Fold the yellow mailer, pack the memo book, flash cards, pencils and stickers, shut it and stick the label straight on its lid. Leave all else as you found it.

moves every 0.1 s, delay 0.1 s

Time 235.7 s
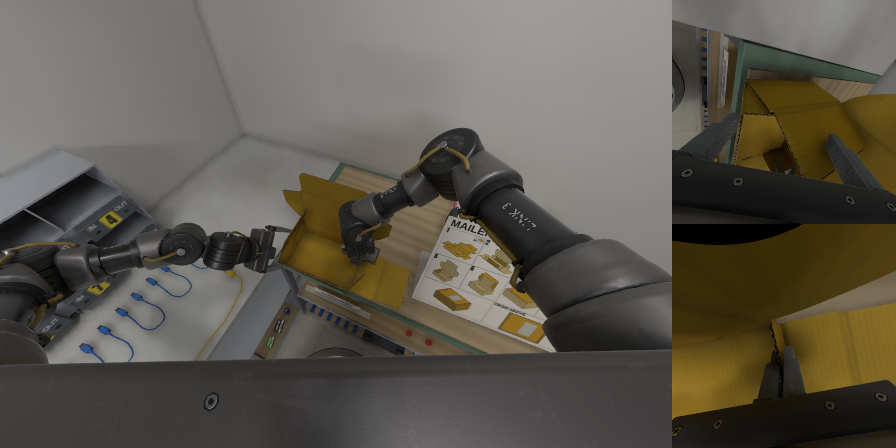C554 R522683342513594531592500462002e555573332 L460665340547575547523438575108e368598286 E499554

L506504501506501497500
L506502503507501498484
L506502504507502498500
L506501504507502498493
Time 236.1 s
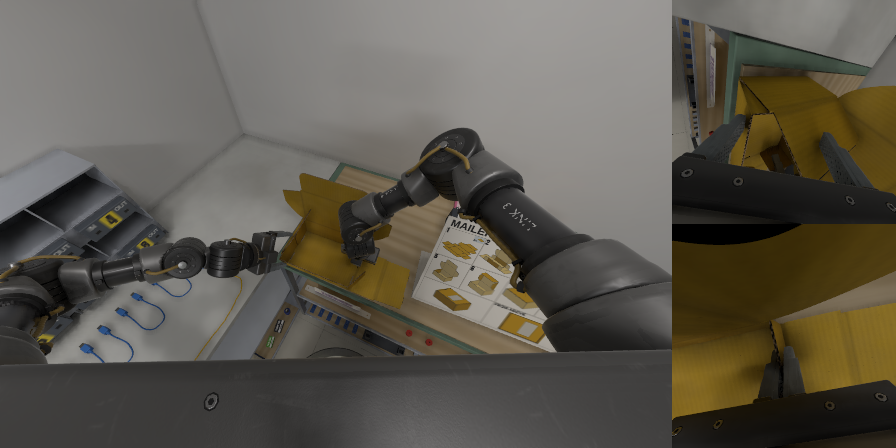C554 R523683342513594531592500462002e555573332 L462665340550569553522431569092e368602282 E499554

L506502504507501497500
L506502504507501498497
L506502502504503500500
L506502501501505502500
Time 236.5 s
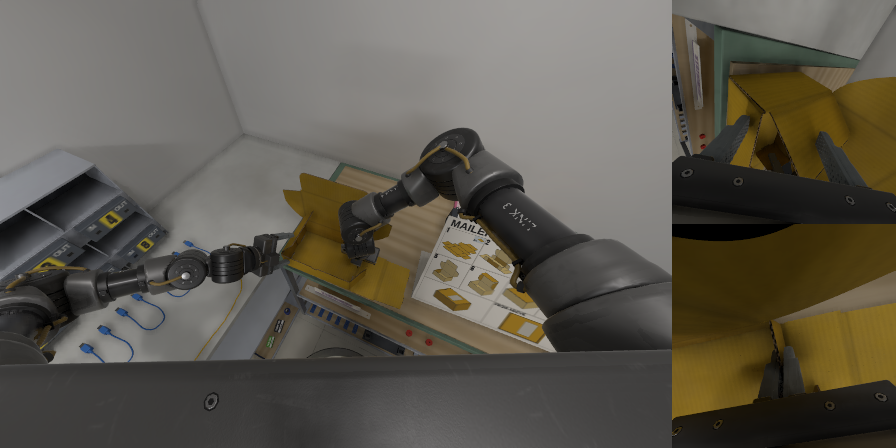C554 R523683342513594531592500462002e555573332 L464666341553563557521425563083e368606279 E499554

L506503500498506503500
L506503500498506503500
L505502500
L503501500499502501503
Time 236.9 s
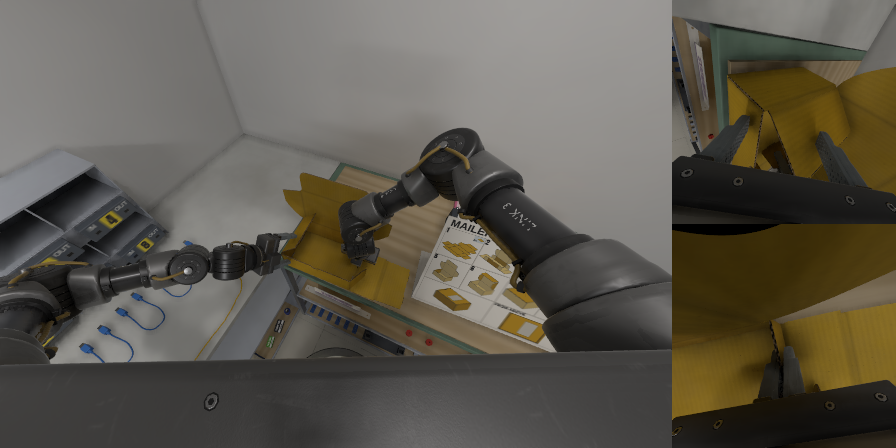C554 R522683342513594531592500462002e555573332 L465666341554565553528427562083e369604281 E499554

hold
hold
L501501501500501500495
hold
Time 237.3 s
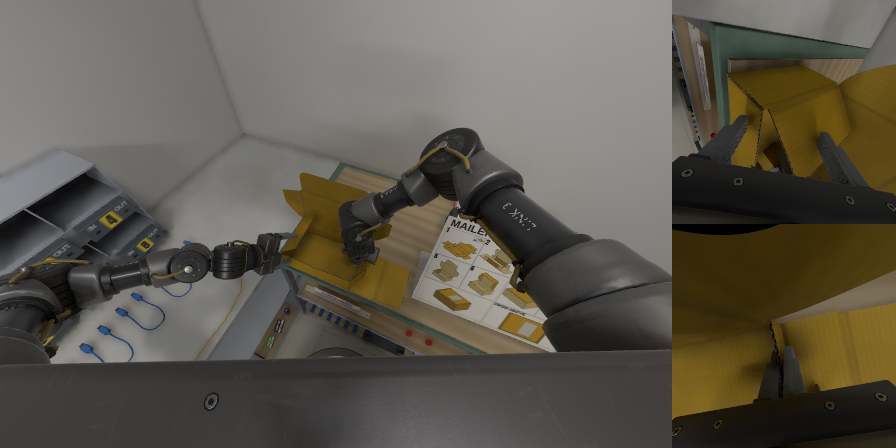C554 R522683342513594531592500462002e555573332 L465666341554566552528427562086e369604282 E499554

hold
hold
L504502499499498503497
L506503498498497505494
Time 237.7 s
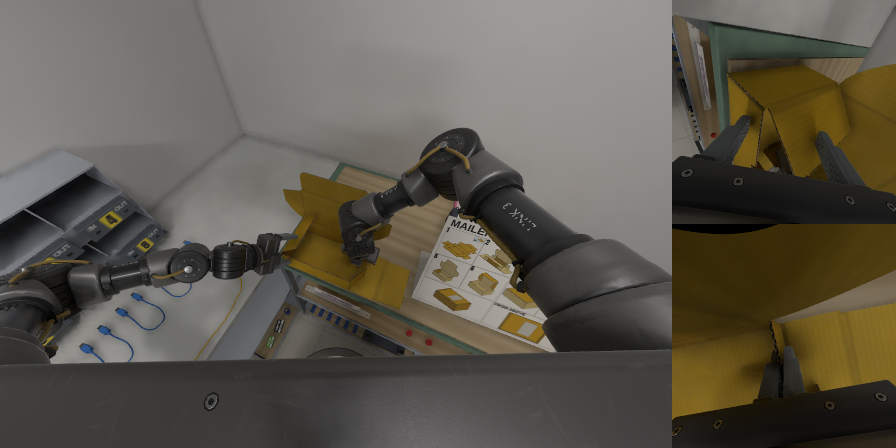C554 R523683342513594531592500462002e555573332 L465667341553566553528427563079e369605282 E499554

L509504497497496506500
L508504498497496506497
L508505498496496506500
L506505498496496507496
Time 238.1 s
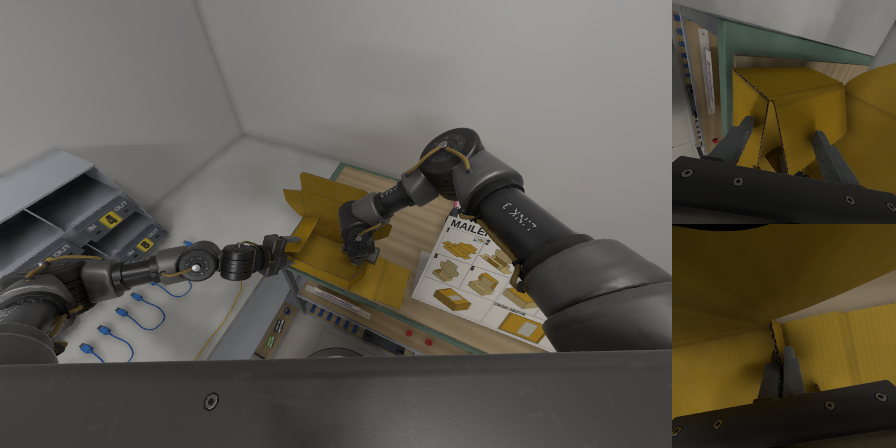C554 R522683342513594531592500462002e555573332 L468668339545572553530432567073e373606286 E499554

L505505498495496508500
L505506499495497508497
L505506499494497507500
L505506500494497507500
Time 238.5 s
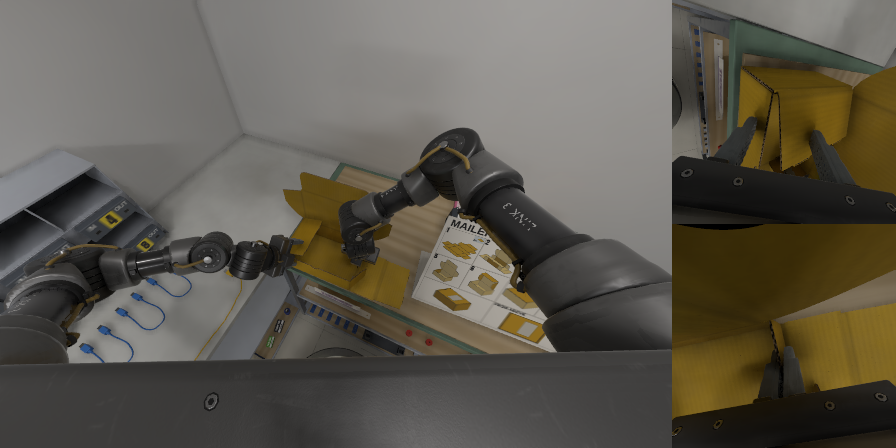C554 R522683342513594531592500462002e555572332 L470669339536579550533439572066e379606293 E499554

L504505500494498507500
L504506500494498507495
L503505499494498507500
L503505499494497507497
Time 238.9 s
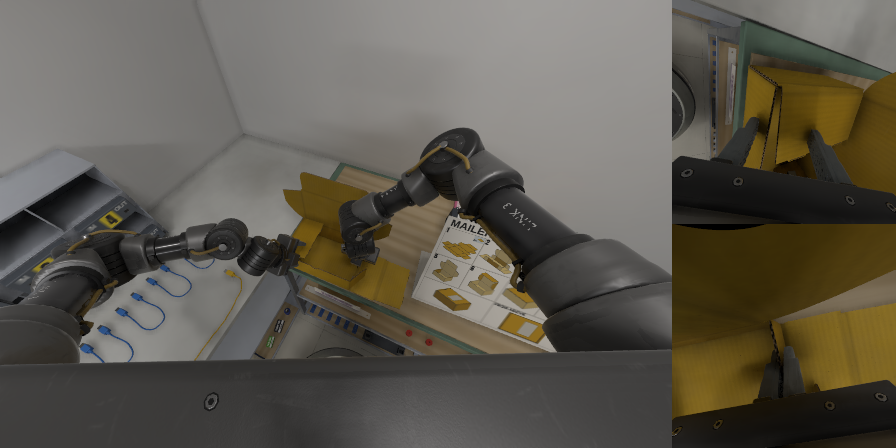C554 R522683342513594531592500462002e555572332 L471671338527585545535447577061e387604301 E499554

L503505500492498507500
L503505500491499507497
L502505501490499507500
L502505500490499507497e525488520
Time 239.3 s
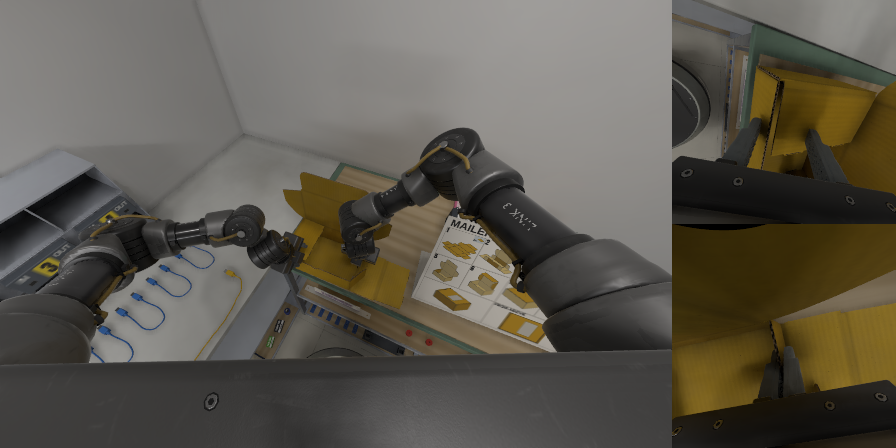C554 R522683342513594531592500462002e555572332 L472672338519591537538459583056e397602309 E499554

L502505500489499506500e524483521
L501504500490500506500e521481520
L501504500493500504500
L500502501
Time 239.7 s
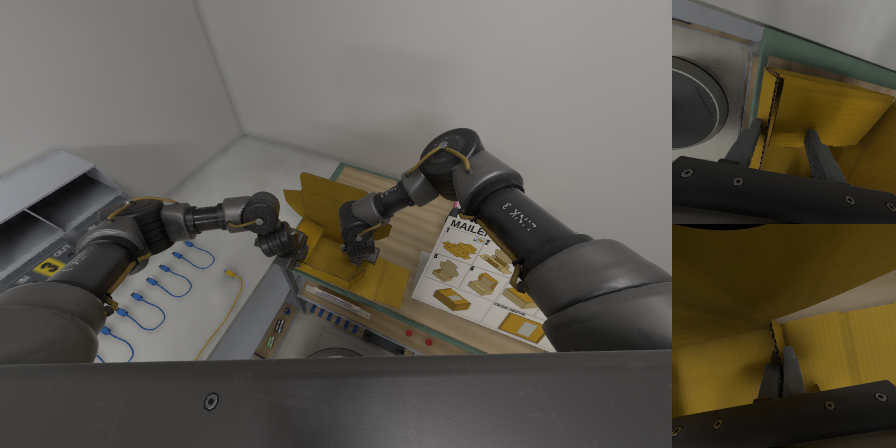C554 R522683342513594531592500462002e555573332 L472674337511596526540472587053e404596316 E499554

hold
hold
L498502500500503501508e499492503
L495503499500507502517e497487505
L493504498500510503500
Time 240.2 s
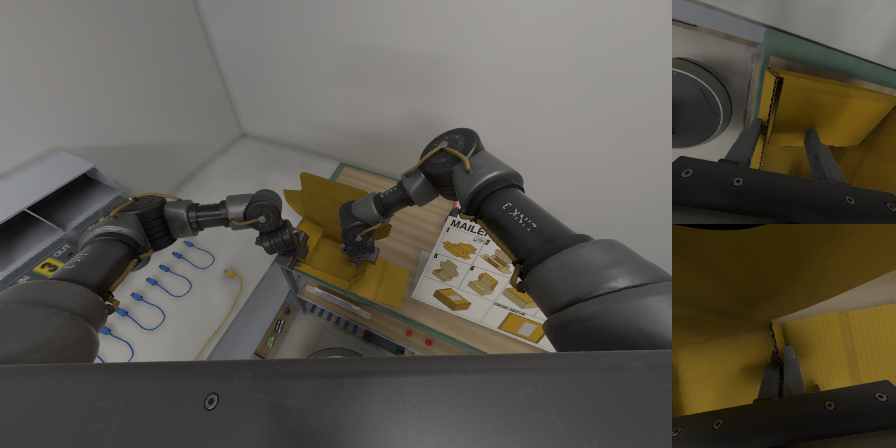C554 R522683342513594531592500462002e555573332 L472674337511596525541472587053e404595316 E499554

L492504498501511503519
L493503499501512503500
L492502500500513504506
L492502501500514505500
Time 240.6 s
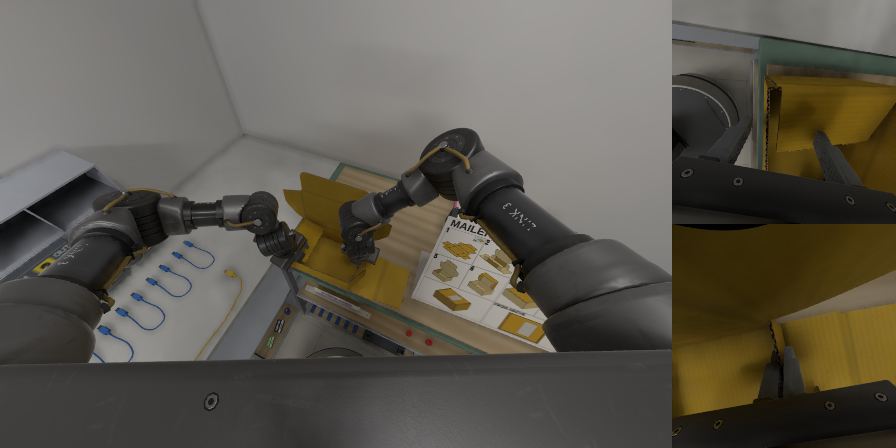C554 R522683342513594531592500462002e555573332 L469675336511596525556473578082e401592316 E499554

L493502502500514505505
L493502501501514504500
L493502502501514504500
L493501503501515504500
